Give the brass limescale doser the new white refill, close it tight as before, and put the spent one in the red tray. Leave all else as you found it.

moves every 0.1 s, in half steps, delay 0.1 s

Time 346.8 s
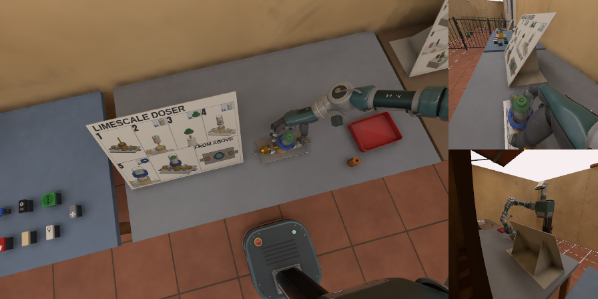C574 R551689310486584447403500526074t515502624i524591626m506591625r490540566l478540559e633599291

R494498499500462500500e474540510
R494498499500462500500e470542510
R494500497500462500500e462538508
R493500495500462500500e458538508
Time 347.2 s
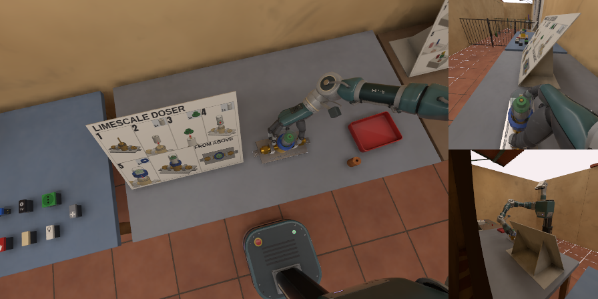C574 R551689310503584445400500495074t515502624i524591626m506591625r490540566l478539559e625608294

R492498497500462500500e461540504
R494498497500462500500e457538503
R495500495500462500500
R495498495500462500500
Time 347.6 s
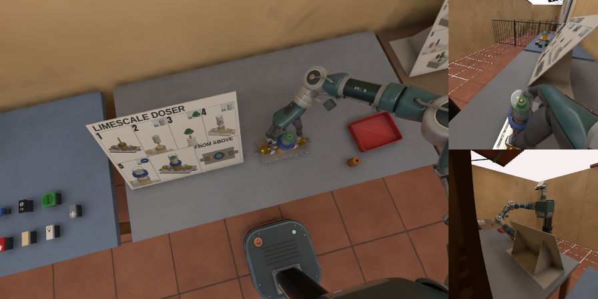C574 R551689310515584448404499471074t515502624i524591626m506591625r490540566l478540559e619613295

R495498495500462500500
R497498495500462500500e444528495
R497498495500462498500
R497500495500466498500
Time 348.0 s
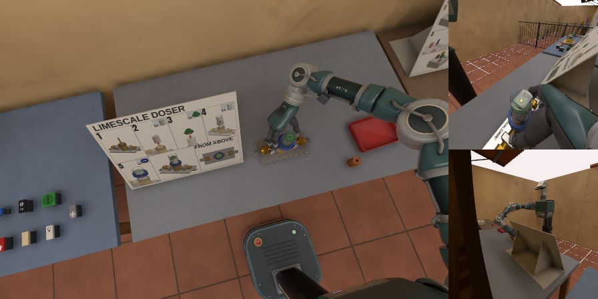C574 R551689310531584455418499443074t515502624i524591626m506591625r490540566l478540559e605619294

R495498495500474500500
R499500496500484500500
hold
hold
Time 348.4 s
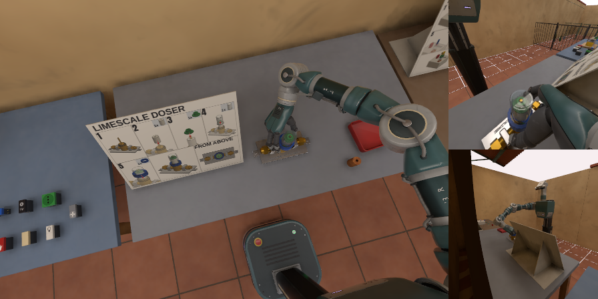C574 R550689310536584459426499433074t515502624i524591626m506591625r490540566l478540559e599620293

hold
Ri500502500m500499501
Rt500505500i500497500m500496501
Rm500496500
R499500496
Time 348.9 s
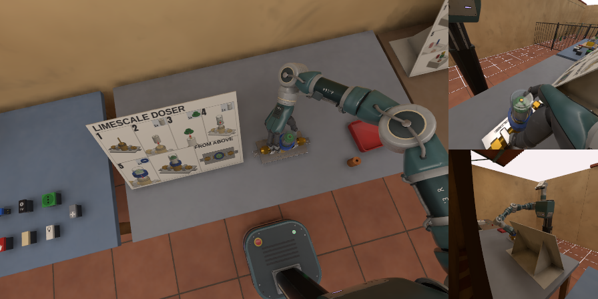C574 R550689310536584459426499433069t515505624i524590626m506588626r490540566l478540559e599620293

Rt500501500i500501500
Rt500505500i500499500m500497500r500500499l501500499
Rt500501500m500499500r500500499l501500500
Rt500505500i500493499m500494500r500499500
Rt500509500i500490500m500490500r500500501
Rt500511500i500489500m500488500
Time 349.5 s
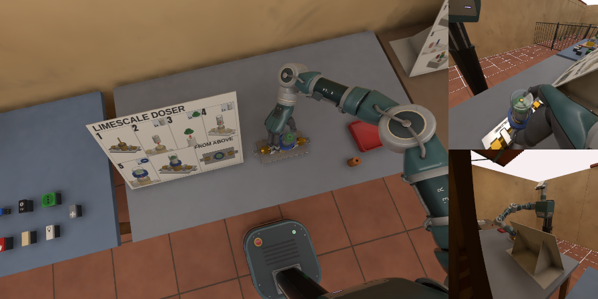C574 R550689310536584459426499433060t515510624i524586626m506584625r490540566l479539559e599621293

Rt500498500i500488500m500501500
Rt500507499i500498499m500497499r500500499
Rt501520497i499494499m500491498r500500497l500500498
Rt502533493i498488498m500486496
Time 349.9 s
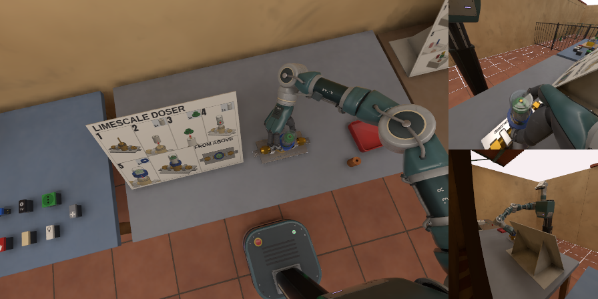C574 R550689310536584459426499433053t515511625i524579626m506580625r490540566l479539559e599621293

Rt502532493i498485498m500485496r500500497l500500497
R499498496502504500500t502532492i499483497m499482495r500500497
R498498498502512500500r500500497l501501498e520506503
R500498498500522500500t503532492r500500497l501501498
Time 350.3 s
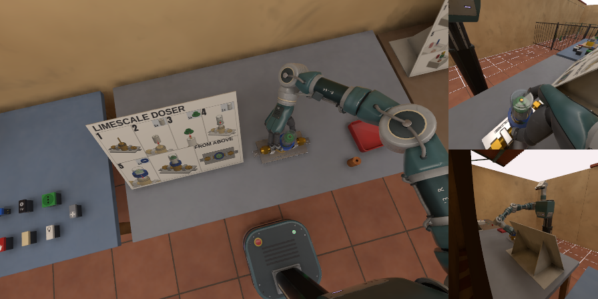C574 R550689310536584459425500434050t515514624i524579625m506579625r490540562l479540556e600620293

R502498500500532500500t503533492r500500497l500501498
R502498500500538500500e558496505
R502498498500540500500r500501497l500500498
R502498498500538500500
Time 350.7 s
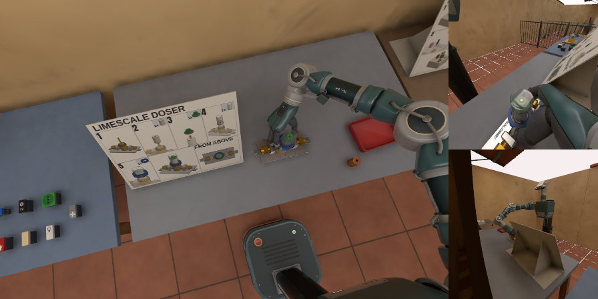C574 R551689310525584452411500454050t515514625i524579625m506579625r490540559l479541554e613619295

R502498498500538500500m500483496l500501498
R502498498500540500500
R502498498500540500500r499501499l500501499
R503498496500538500500
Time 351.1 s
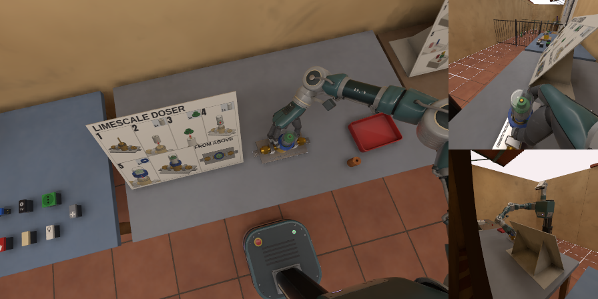C574 R551689310513584447403500477050t515514625i524579625m506579625r490541557l478542552e622617294

R502500498500538500500
R502500498500538500500r500502499
R503498496500538500500
R503498496500538500500
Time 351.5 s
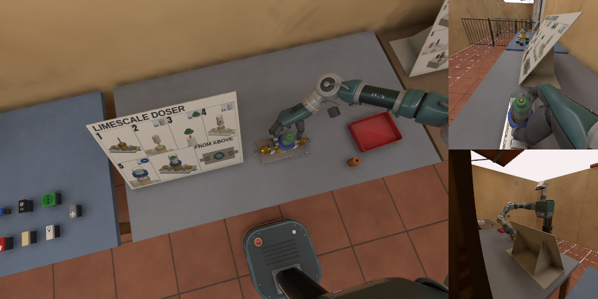C574 R551689310498584445400500504050t515514625i524579625m506579625r490542556l478542551e633615293

R503498496500538500500
R503498496500538500500
R503498496500538500500
R503498496500538500500
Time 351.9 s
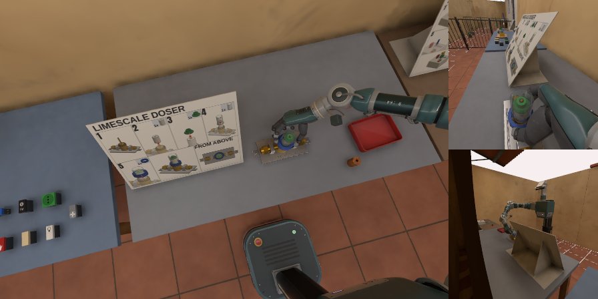C574 R551689310481584448406500535050t515514624i524579625m506579625r490543556l478542551e644610289

R503498496500538500500
R501500494502538500500
R501500494502538500500
R501498494500538500500
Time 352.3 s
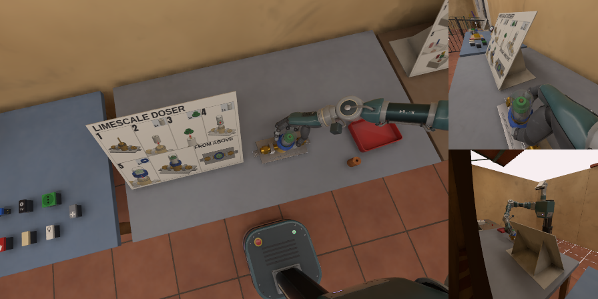C574 R551689310469584455417500556050t515514624i524579625m506579625r490543556l478542551e648606287

R501498494498538500500
R499498494500538500500
R499498492500538500500
R499498492500538498500e486472500
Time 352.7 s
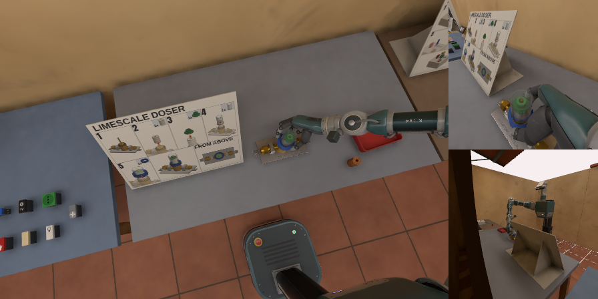C574 R551689310457583465436500577050t515514624i524579625m506579625r490543556l478542551e647598286

R499498494500538498500t505533491i497483497e490486500
R501498494500538498500
R501498494500538500500e498504502
R499498494500538500500
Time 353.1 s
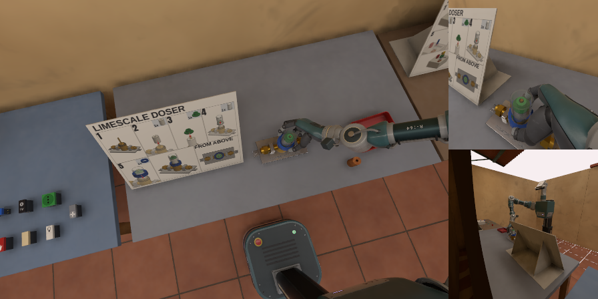C574 R551689310450584478460500592050t515514624i523579625m506579625r490543556l478542551e644594286

R499500494500538500500e501524506
R497500493500538500500e505534507
R497498493500538500500e499536508
R497498493500538500500e493538509
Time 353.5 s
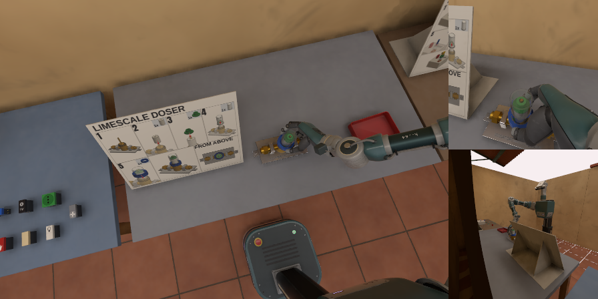C574 R552690310445584495491500600050t515514624i523579625m506579625r490543556l478542551e644600288

R497500493500538500500e495544509
R497500493500538500500e488546510
R497498493498538500500e484546510
R495498493498538500500e482550509
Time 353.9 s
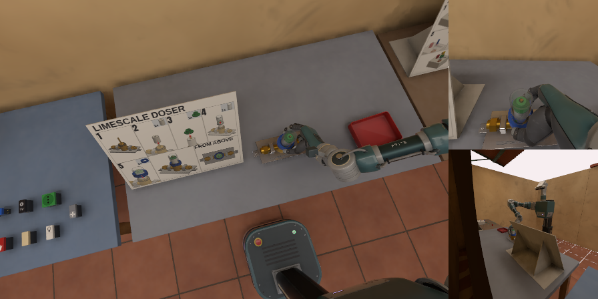C574 R552690310446584510519500598050t515514624i523579625m506579625r490543556l478542551e642609290

R495500493500538500500
R495500493500538500500e474554508
R495500493500538500500e473558506
R495500493500532502500e475552502
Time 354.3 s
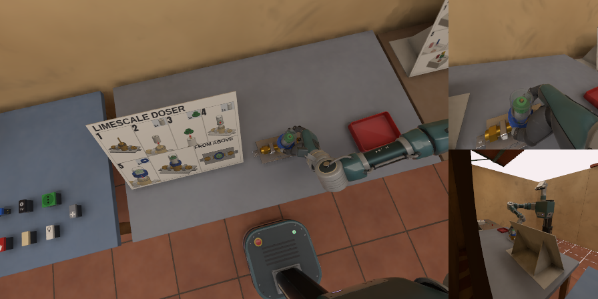C574 R551690310451584523542500591050t515514624i523579625m506579625r490543556l478542551e637617292

R495500495500526500500e482542501
R495500495500516500500
hold
hold
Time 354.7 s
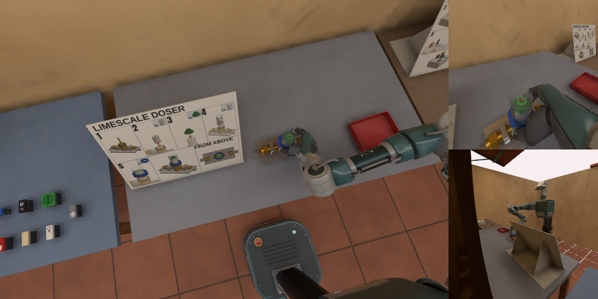C574 R551690309456584532558499581050t515515624i523579625m506579625r490543556l478542551e632626292

Rt503530493i499484497
Rt501515498i500492499m500492498
Rt500499500i499500500m500500501
Ri499501500m500501500
Rt500499500i500501500m500501500
Rt500498500i500501500m500501500
R498500498t500497500i500502500m500502500
Rt500491500i500509500m500508500r500499502l500500502
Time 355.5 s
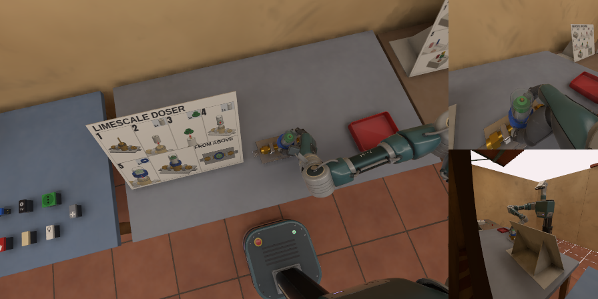C574 R551690309456584532559500581055t515512624i523583625m506582626r490543556l478542551e632626292

Rt500490500i501512500m500512499r500498506l501498505
Rt500493500i501507500m500507499r500498504l501497504
Rt500498500i501500500m500501500r500497504l501498504
R500498498500496500500i500497500r500498504l500500503
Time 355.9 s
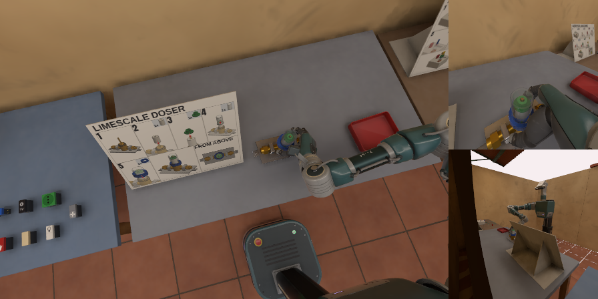C574 R551690309456584532558500581076t515502624i524594625m506593625r490541560l479540555e632626292

R500498498500488500500l500500503e525506494
R500498500500478500500
R500500500500468500500r500501501e553502486
R502498502500462500500r500501501l500500501
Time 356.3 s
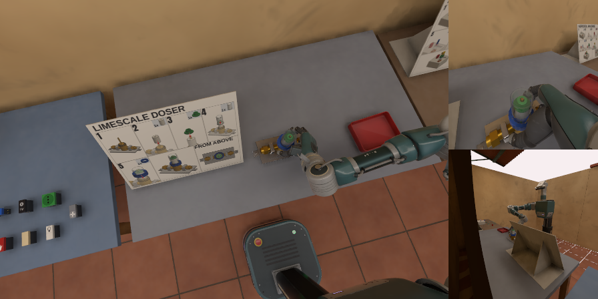C574 R551690309453584528552500586073t515503624i524591625m506591626r490539564l479539559e636626291

R502500502500462500500r500501501
R500498502502462500500r500500501
R500498498500462502500r500500501e547476483
R500498500500462502500
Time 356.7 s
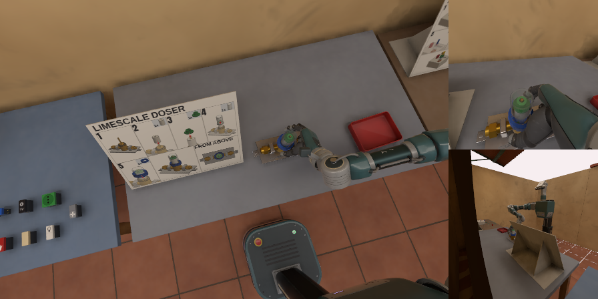C574 R551690310448584515527500596073t515503624i524591625m506591626r490540565l478539559e647624288

R500498502500462500500
R500500502500462500500
R498500502500462500500
R498498502500462500500e520472491
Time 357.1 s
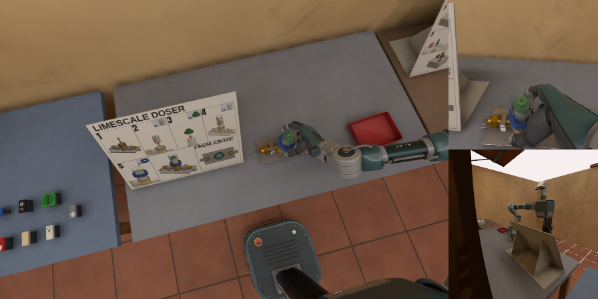C574 R551690310445584499499500600073t515503624i524591625m506591626r490540566l478539560e655620285

R500498502500462500500
R500498502500462500500
R498500502500462500500
R496498501500462500500
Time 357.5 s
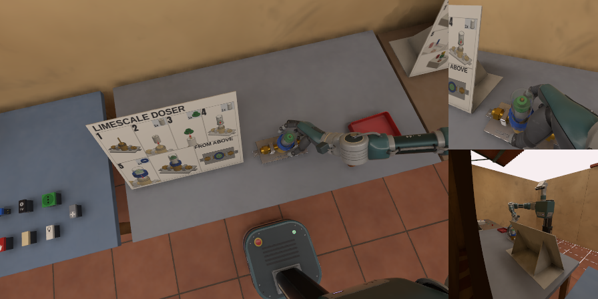C574 R551690310448584484471500596073t515503624i524591625m506591626r490540566l478539560e658614283

R496498501500462500500
R496498501500462500500
R496498501500462500500
R496498501502462500500
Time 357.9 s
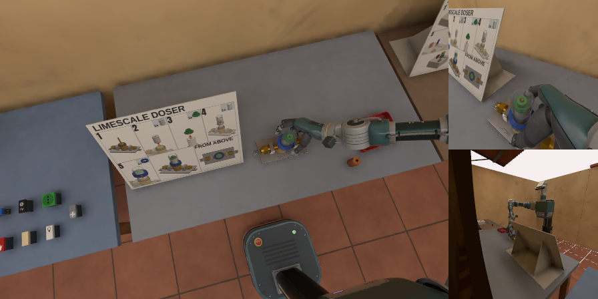C574 R551690310454584470446500584073t515503624i524591625m506591626r490540566l478539560e652603285

R496496501502462502500e448464512
R498498500500462500500e462486510
R500500500498462498500
R496500499500462498500e468508511
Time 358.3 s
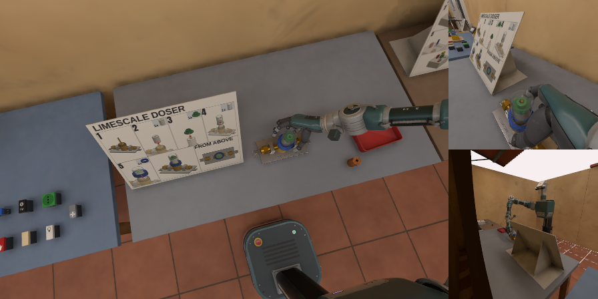C574 R551689310463584460425499566073t515503624i524591625m506591626r490540566l478539560e641594288

R494500499500462500500
R496500497500462500500e478522511
R496498499500462500500e478530513
R496498499500462500500
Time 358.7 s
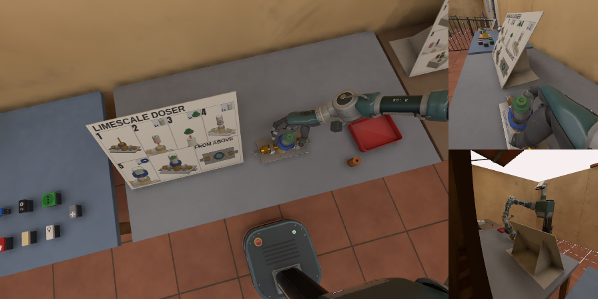C574 R551690310476584451410500543073t515503624i524591625m506591626r490540566l478539560e635596290

R494500497500462500500e474534512
R492498497500462500500e476538510
R494500497500462500500e472538510
R496498499500462500500e468538509
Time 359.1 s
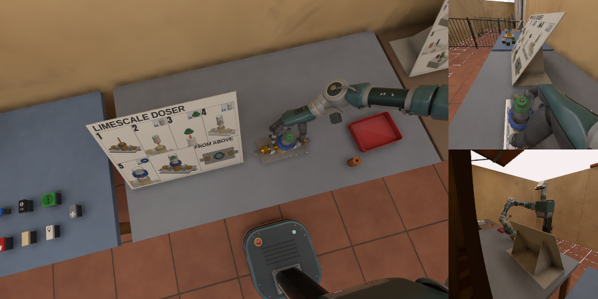C574 R551690310491584446401500516073t515503624i524591625m506591626r490540566l478539560e630602293

R494498499500462500500e467538507
R494500497500462500500e463540506
R495498495500462500500e461540506
R495498495500462500500
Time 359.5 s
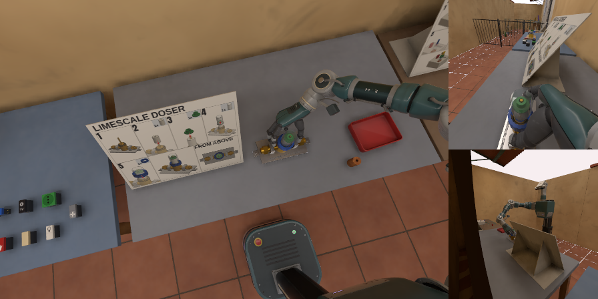C574 R551690310508584446401500485073t515503624i524591625m506591626r490540566l478539560e621612294

R495500495500462500500
R495500495500462498500
R494498497500462498500
R495498495500462500500e446534496
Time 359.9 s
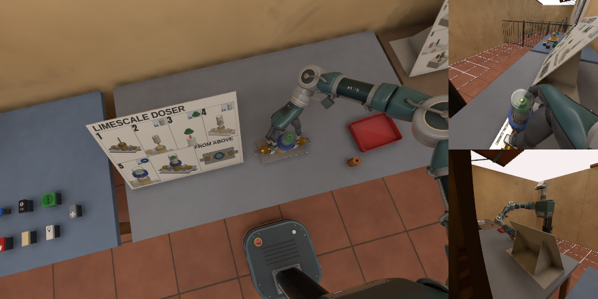C574 R551689310523584450409500458073t515503624i524591625m506591626r490540566l478539560e610616295

R495500495500462500500
R497500493500466500500
R495498495500474500500
R497500495500484500500
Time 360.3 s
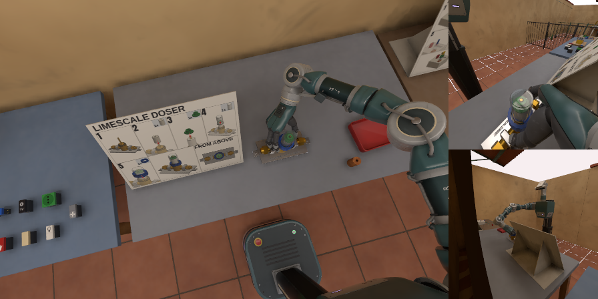C574 R550689310533584457421499439073t515503624i524591625m506591626r490540566l478539560e602620294

hold
hold
hold
hold
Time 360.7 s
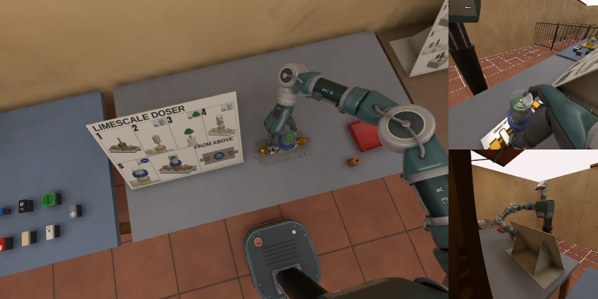C574 R550690310536584459426499433073t515503624i524591625m506591626r490540566l478539560e599621293

Rt500502500
R501500496t500509500i500496500m500496499r500500499l501500499
Rt500502500i500497500m500497500r500501500l501500500
Rt500505500i500497500m500497500
Rt501515499i500492500m500492499r500500498l500500498
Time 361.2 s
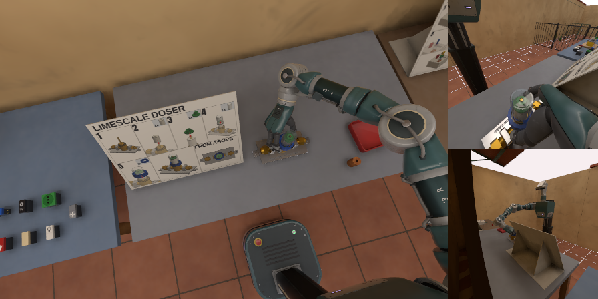C574 R550690310536584459426499433065t515507624i524588625m506588625r490541566l479539559e599621293

Rt500504500i500498500m500498500r500499500l500499500
Rt500510499i500494500m500494499r500500498l500500499
Rt501520497i499491499m500491499r500500497l500500498
Rt502529494i499486498m500487497l501500497
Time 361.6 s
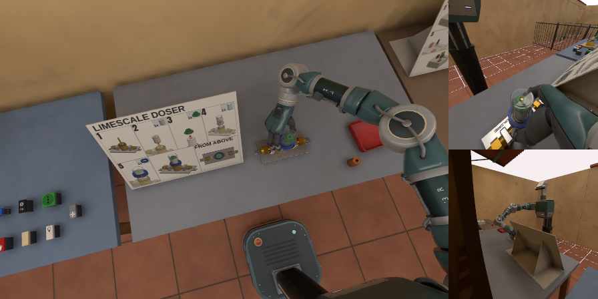C574 R551690310536584459426499433052t515514624i523581625m506581625r490540563l479539558e599621293

Rm500489498r500500497l501501498
R497498495502504500500t503533492i499484498m500485497r500500497l501501498
R499498496500512500500l500500498
R501498496500522500500r500500497l500500498e536510506
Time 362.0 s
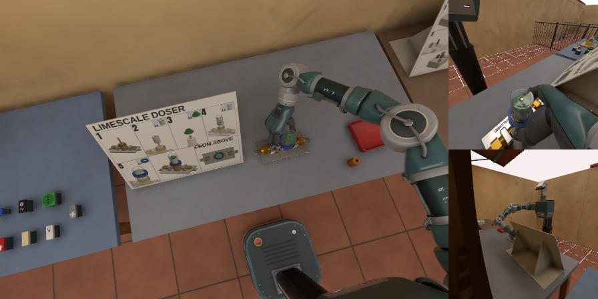C574 R551690310535584459424500435050t515515624i524579625m506580625r490540560l479540555e600620293

R501498496500532500500l500500498
R503498496500538500500
R503498496500540500500r499501498l500501498
R501498496500540500500
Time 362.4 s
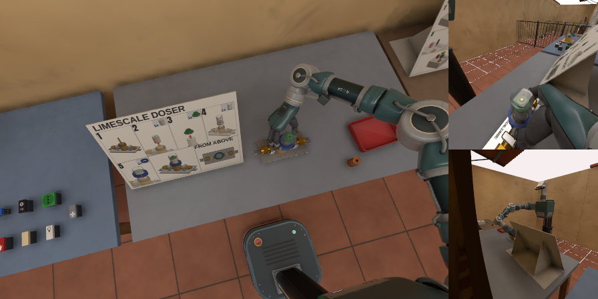C574 R551690310525584452411500454050t514514624i524579625m506579625r491540558l479540553e610620295

R501498496500538500500
R501498496500538500500r500502499l500501499
R501498496500540500500
R503498496500540500500
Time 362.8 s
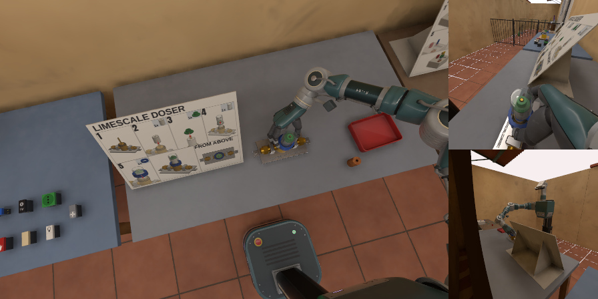C574 R551690310511584447402500480050t514514624i524579625m506579625r490542556l478542551e622617294

R503498496500538502500
R503498496500538502500
R503498496500540500500t505533492r500501500
R503498496500540500500
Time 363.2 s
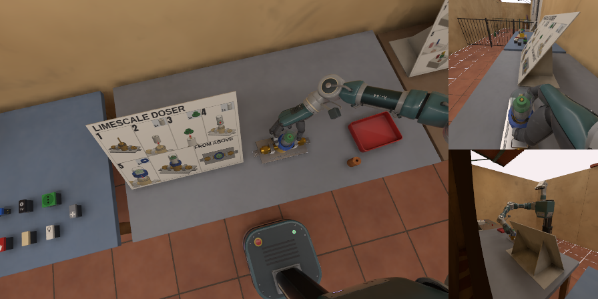C574 R551690310496584446400500507050t514515624i524579625m506580625r490542556l478542551e634615293

R503498496500538500500
R503498494500538500500
R503498494500540500500
R501498494500540500500
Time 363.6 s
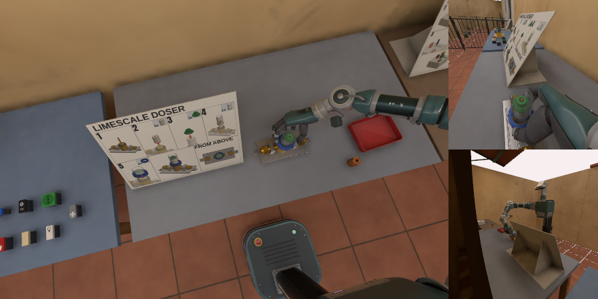C574 R551690310481584449406500535050t514515624i524579625m506580625r490543556l478542551e643611290

R501498496500538500500
R501498496500538500500t506533491
R501498496500538500500
R501498494500538500500
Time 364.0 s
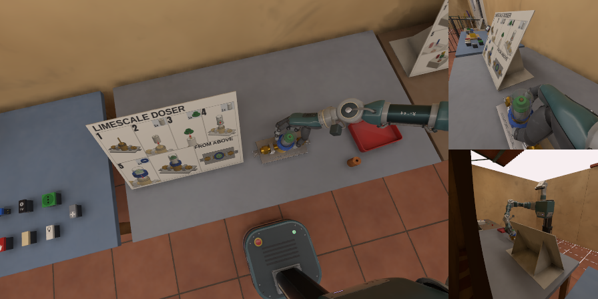C574 R552690310466584457422500562050t515515624i524579625m506580625r490543556l478542551e649605287

R499498494500538500500
R499498494500538500500
R499498494500538500500
R499498494500538498500e484472500
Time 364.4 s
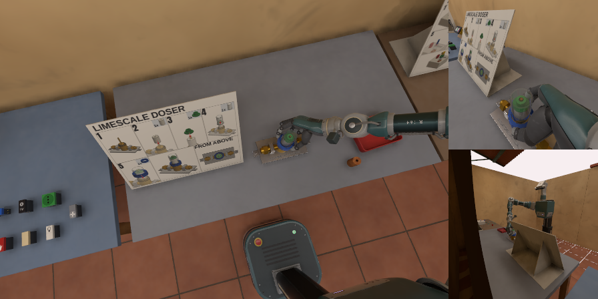C574 R552690310455583468442500581050t515515624i524579626m506580625r490543556l478542551e646597287

R499498494500538498500
R499498494500538498500e494494501
R499498494500538500500
R497498493500538500500e499514504
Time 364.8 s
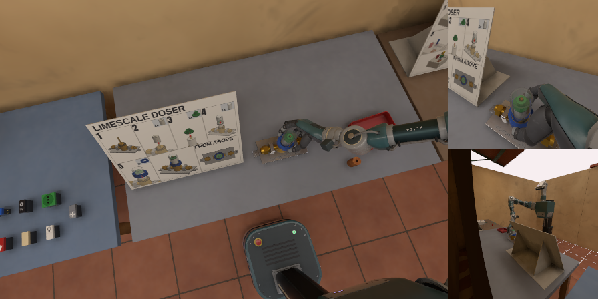C574 R552690310449584480463500593050t515515624i524579626m506580625r490543556l478542551e645594287

R497498493500538500500e503522505
R497498493500538500500e501530506
R497498493500538498500e499534508
R497498493500538498500e495538509
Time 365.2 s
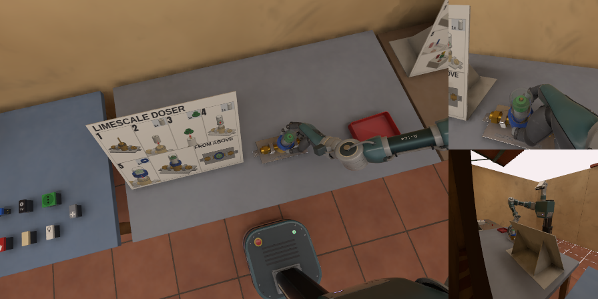C574 R552690310445584497494500600050t515515624i524580626m506580625r490543556l478542551e645600288

R497498493500538500500e495542509
R497498493500538500500e493548509
R497498495500538500500e486546510
R497498495500538500500e482550509
